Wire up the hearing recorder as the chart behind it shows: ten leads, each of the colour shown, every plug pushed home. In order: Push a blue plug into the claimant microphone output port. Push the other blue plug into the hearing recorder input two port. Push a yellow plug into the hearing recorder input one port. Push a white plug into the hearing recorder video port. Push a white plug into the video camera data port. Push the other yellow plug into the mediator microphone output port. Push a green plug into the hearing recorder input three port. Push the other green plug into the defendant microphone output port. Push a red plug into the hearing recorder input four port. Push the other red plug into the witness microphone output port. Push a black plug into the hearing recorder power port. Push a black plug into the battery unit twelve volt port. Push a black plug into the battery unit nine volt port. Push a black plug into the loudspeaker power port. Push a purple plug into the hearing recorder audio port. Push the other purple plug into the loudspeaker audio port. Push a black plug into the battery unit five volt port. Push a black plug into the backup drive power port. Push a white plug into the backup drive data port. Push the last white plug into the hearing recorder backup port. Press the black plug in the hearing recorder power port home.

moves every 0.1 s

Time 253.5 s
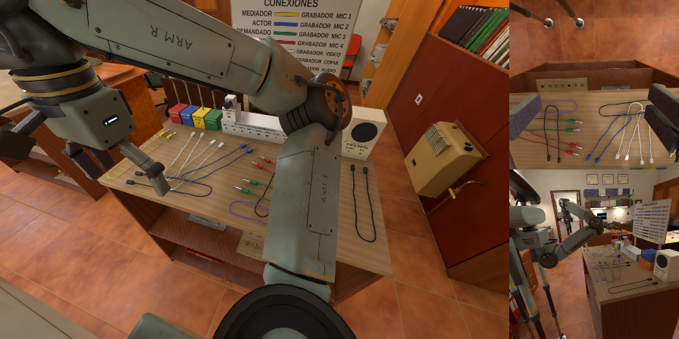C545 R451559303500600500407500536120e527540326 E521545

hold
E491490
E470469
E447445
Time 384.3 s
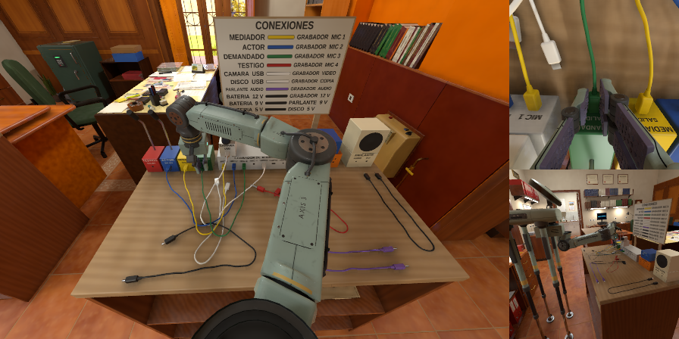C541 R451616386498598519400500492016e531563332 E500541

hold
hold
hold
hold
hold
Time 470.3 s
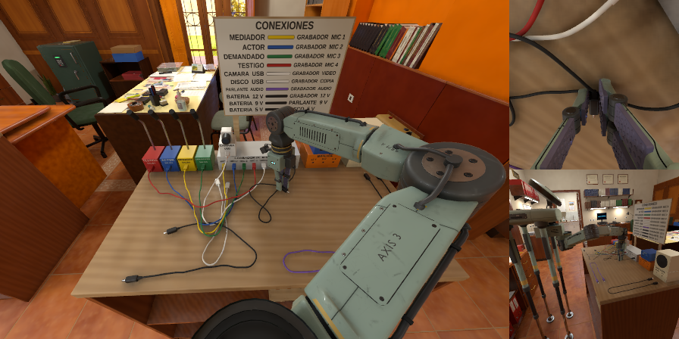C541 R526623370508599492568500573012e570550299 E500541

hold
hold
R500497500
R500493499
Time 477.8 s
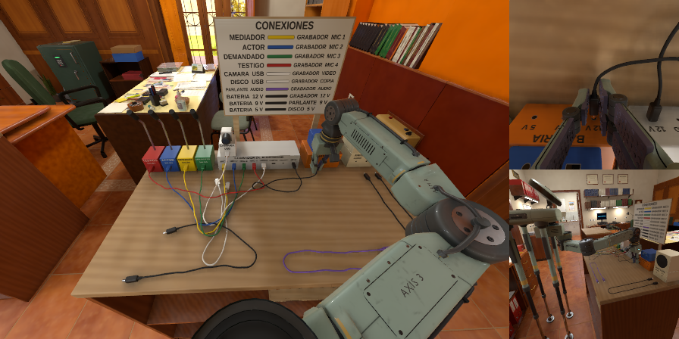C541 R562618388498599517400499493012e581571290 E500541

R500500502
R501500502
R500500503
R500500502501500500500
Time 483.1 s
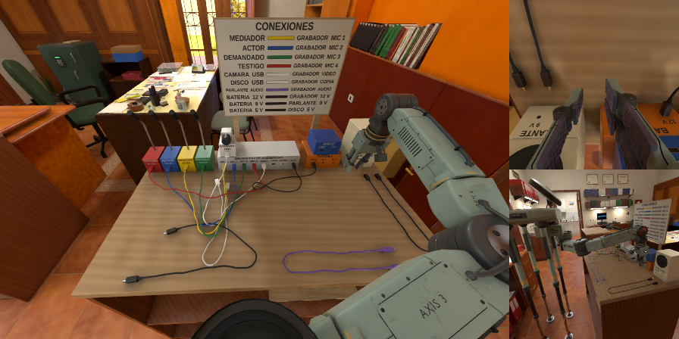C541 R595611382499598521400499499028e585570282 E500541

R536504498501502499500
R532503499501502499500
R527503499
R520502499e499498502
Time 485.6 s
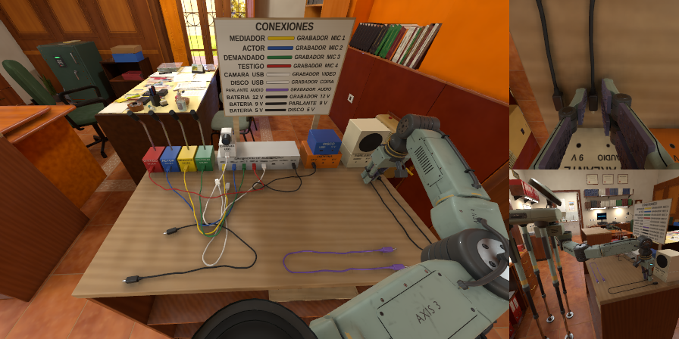C541 R613623380499597523400500496014e586577281 E500541

hold
hold
hold
R500500500500500500495
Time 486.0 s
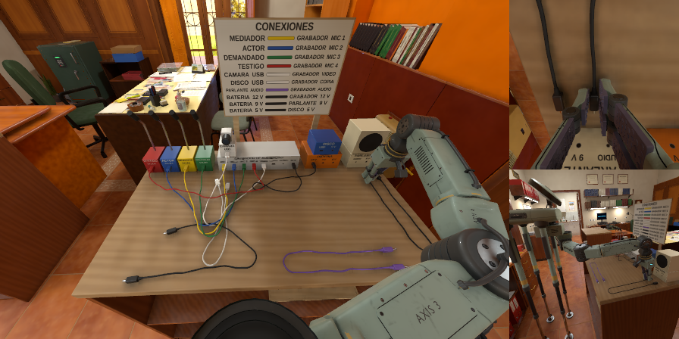C541 R613623380499597523400500496012e586577281 E500541

R500500500500500500504
hold
hold
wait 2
R501497500
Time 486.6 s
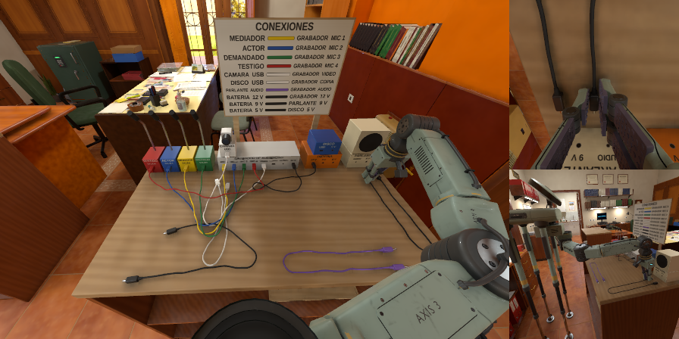C541 R613623380499597523400500496012e586577281 E500541

R500493500
R496488500
R491485501e499489499
R480486501
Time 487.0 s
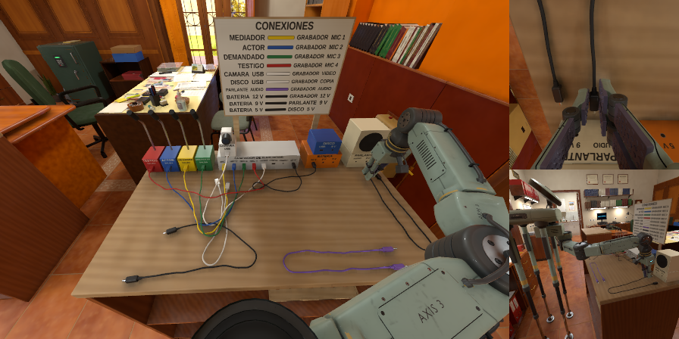C541 R610617381500597523400500496012e586574281 E500541

R469491501
R462495502
R460499502500499501500e502498495
R460499502
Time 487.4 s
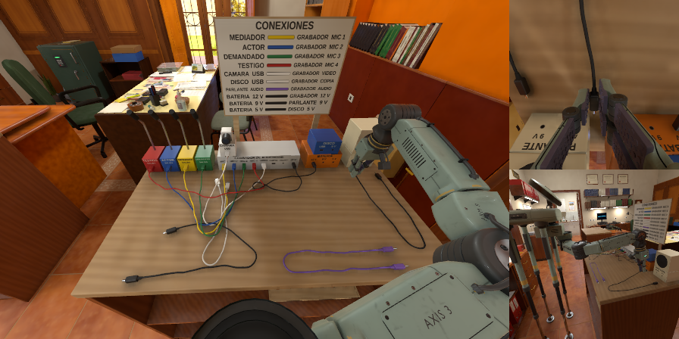C541 R594616381499597523400501495012e587573278 E500541

R461499503
R465500503
R468500503e499497502
R471500503501500500500
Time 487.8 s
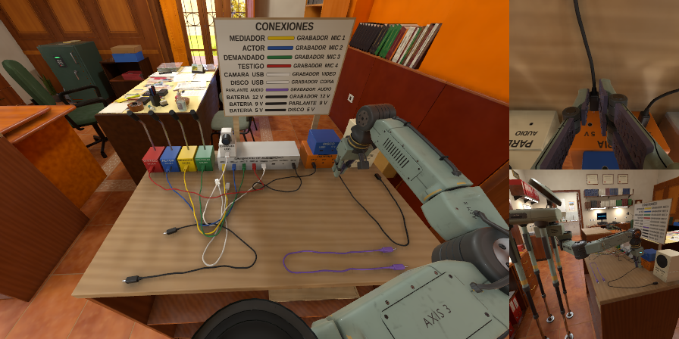C541 R580616382499597524400500495012e587573279 E500541

R475500504
R481502507
R485502510
R491501511
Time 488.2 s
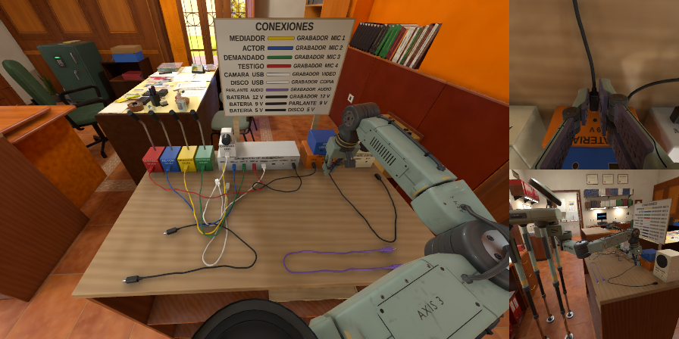C541 R572617385499597524400500495012e586573282 E500541

R496500510
R500500507
R501501505
hold
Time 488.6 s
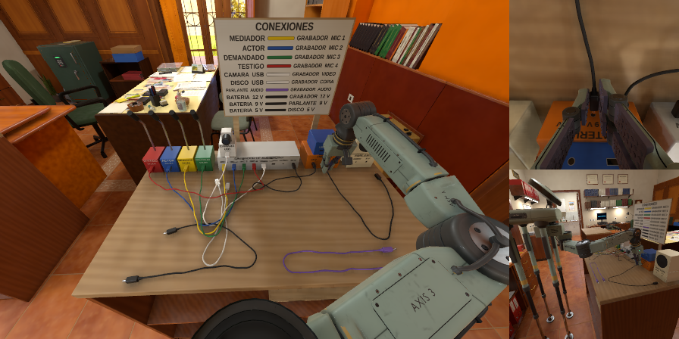C541 R572617388499597524400500495012e584573285 E500541

hold
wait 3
R501499501
R501499502
R501499502
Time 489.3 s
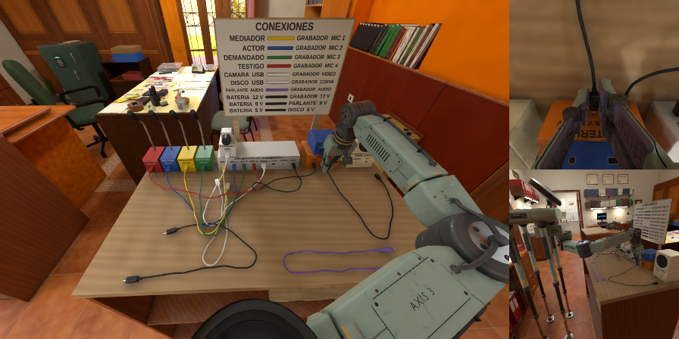C541 R572617389499597524400500495012e584573285 E500541

R500500501500499500500
R500500501
R500500502
R500500503
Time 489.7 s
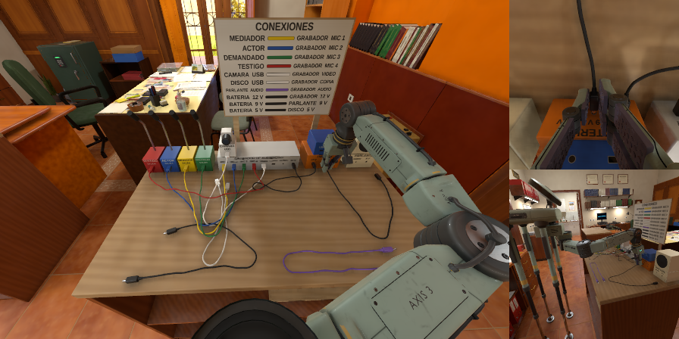C541 R572617389499597524400500494012e584573286 E500541

R500500503
hold
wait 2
R500500502
hold
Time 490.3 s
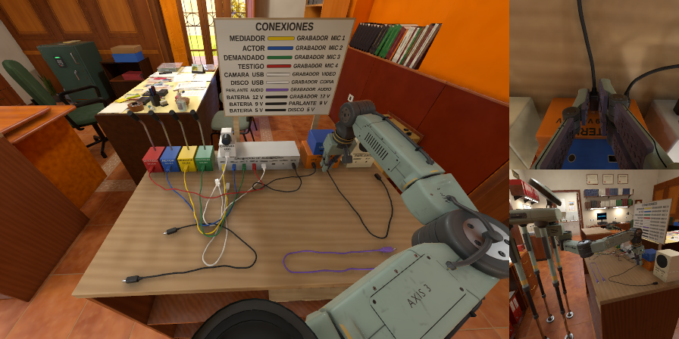C541 R572617390499597524400500494012e583573287 E500541

R500500504
R501500505e498496503
R501500506
R500500506501501500500
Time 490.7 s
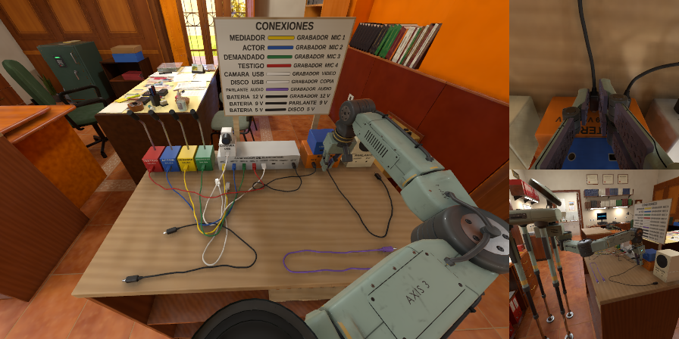C541 R573616391499597523400500494012e583572288 E500541

R500500506
R500500506
R500500506
R500501505
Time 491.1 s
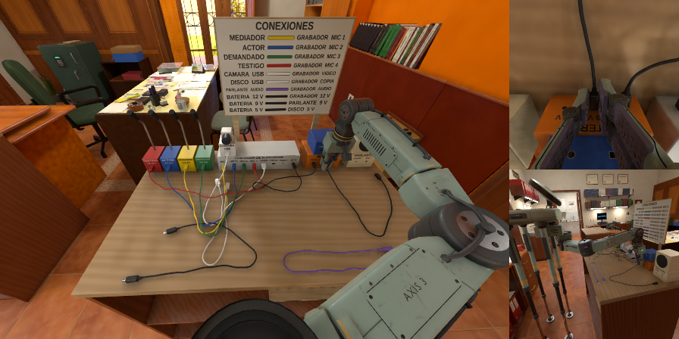C541 R572616392499597523400500495012e582572289 E500541

R500501505
R500501506
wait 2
R500501505
R501501503
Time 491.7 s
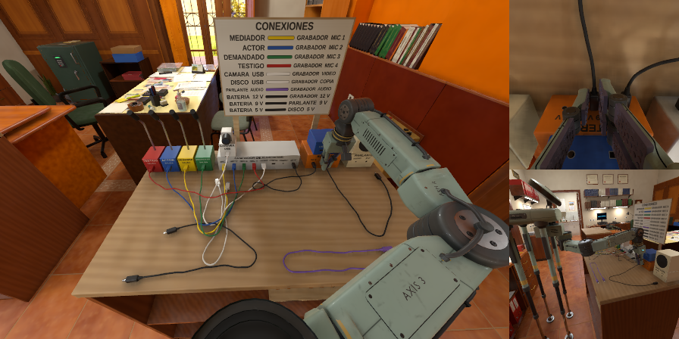C541 R572616392499597523400500495012e582572290 E500541

R501501502
R501501500
R500500499
hold
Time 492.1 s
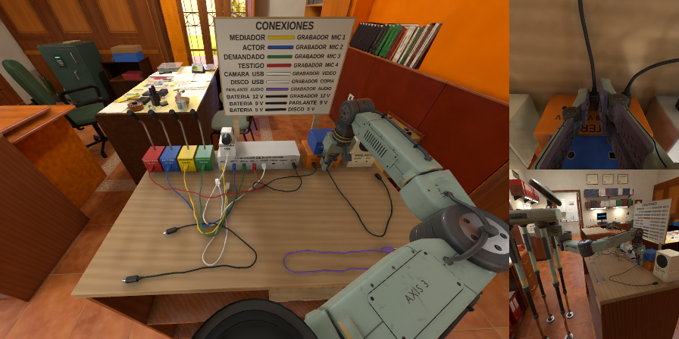C541 R572616391499597524400500495012e583572288 E500541

R500500499
hold
hold
R500500498500500500516
hold
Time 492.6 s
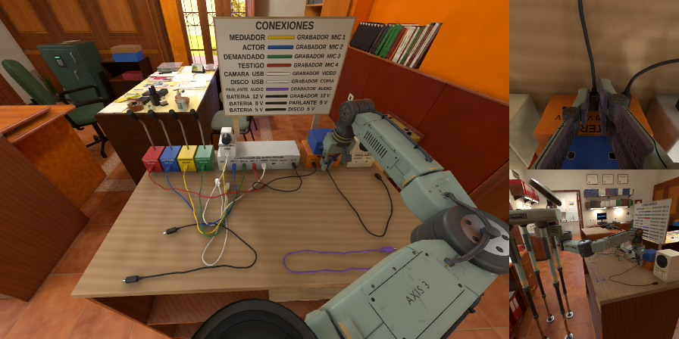C541 R572616391499597525400500495015e583572288 E500541

hold
R500500500
hold
hold
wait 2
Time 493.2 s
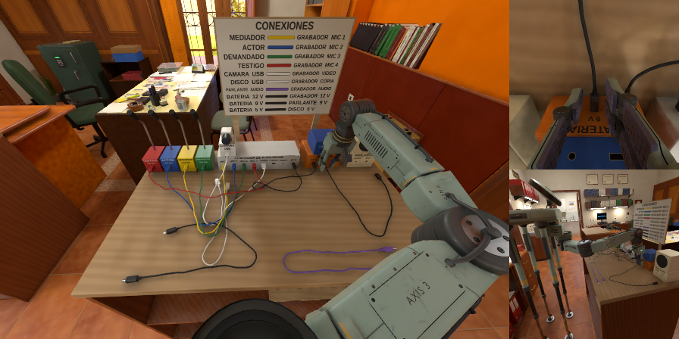C541 R572616391499597524400500495028e583572287 E500541

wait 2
R500499500
R500497498
R501492495
R501487491
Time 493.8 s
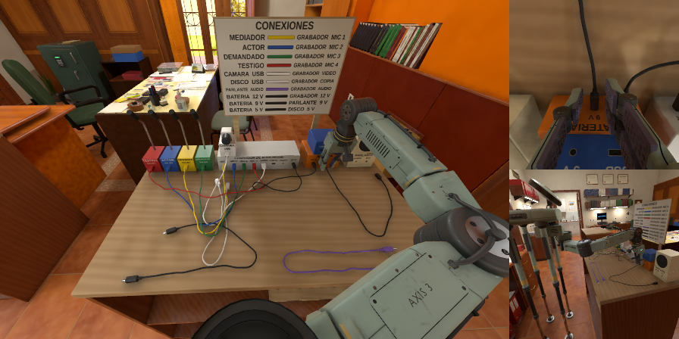C541 R573614390499597524400500495028e583571287 E500541

R506484488
R515483487
R525489489499500500500e503493490
R534498492
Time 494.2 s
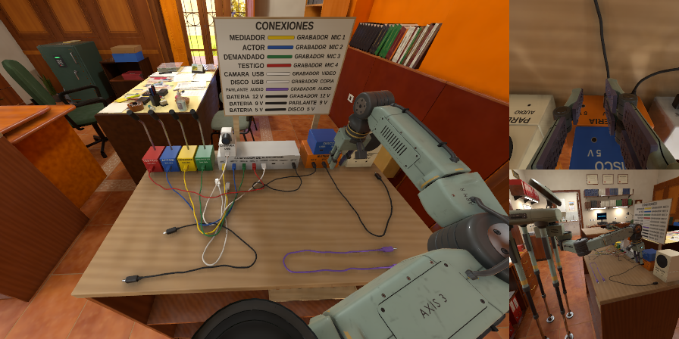C541 R580609385499597524400500495028e585569282 E500541

R539504495
R540505496
R540504496e500501499
R539503495
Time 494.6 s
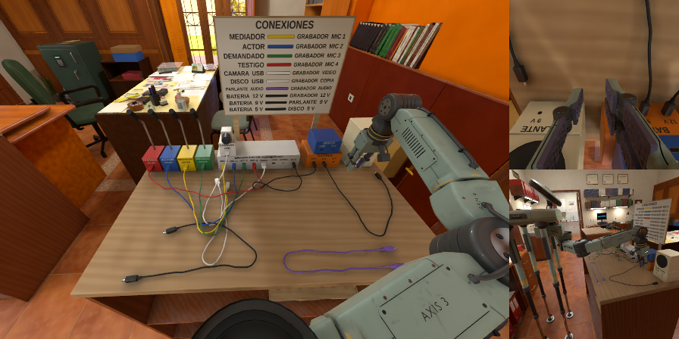C541 R597610383499597524400500495028e585569281 E500541

R541504495
R540505497
R540506497499501499500e497500509
R537504496
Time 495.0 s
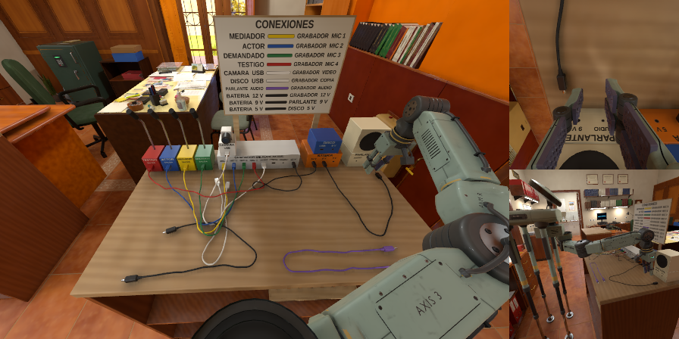C541 R613612381499597523400500495028e585571283 E500541

R532503496
R526503498
R519502500
R512500500
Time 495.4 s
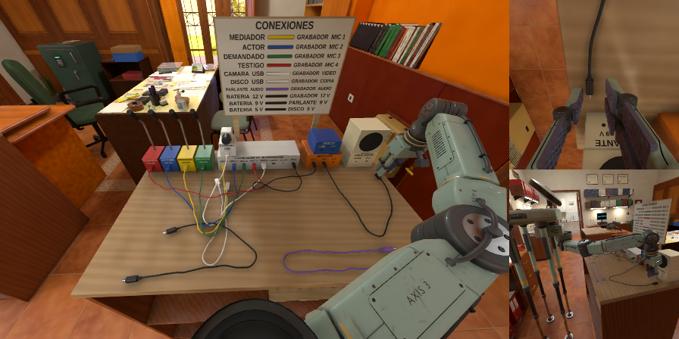C541 R623613381499597523400500495028e583571288 E500541

R507499500
hold
R501500500
hold
hold
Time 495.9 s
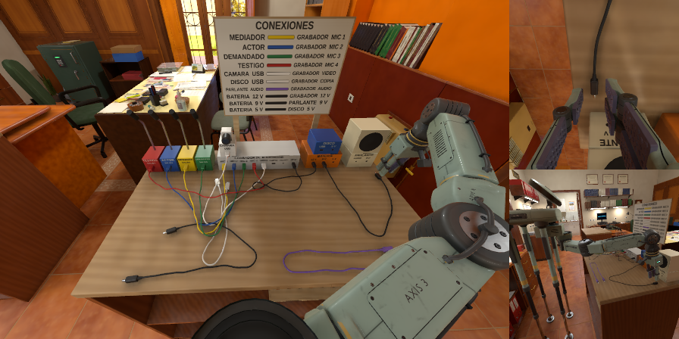C541 R624613381499597523400500495028e582571289 E500541

R500502500
R500504500
R500507501
R500510501
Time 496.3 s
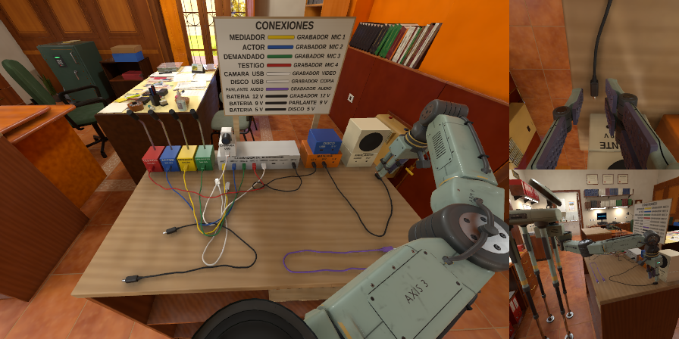C541 R625615381500597523400501496028e582572289 E500541

R500513501500501501500
R500514500
R500513500
R500512501e501502499
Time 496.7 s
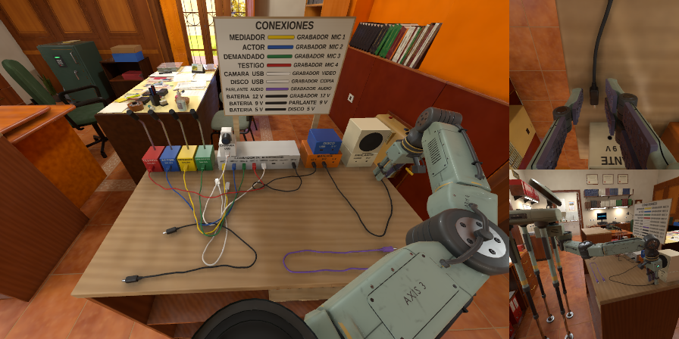C541 R624620381499597523400500496028e583575288 E500541

R500509501
R500505500
hold
R500501500
